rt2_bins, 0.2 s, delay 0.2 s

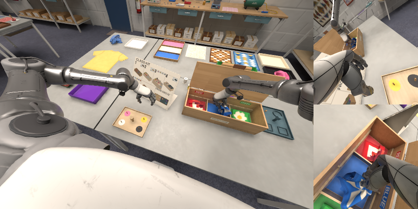R 709 -270 88, 1 -45 -89, -2 89 -45, 0, tips 17 40 135, 25 54 136, 7 56 136, -12 52 132. L 498 242 164, 0 0 -100, -25 97 0, 65, tips 12 -11 134, 25 -91 135, 7 -91 135, -11 -92 131. Base. Head 20 54. Camera 125 26 743, 54 20 -82, 34 -94 0

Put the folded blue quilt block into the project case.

0 128 131 125 132 128 128 255 128 128 128 128 128 128 128 128 128 128 128 128 128 128 128 128 128 128 96 128 128 128 128 128 128 128 128 128 128 128 128 128 128 128 128 128
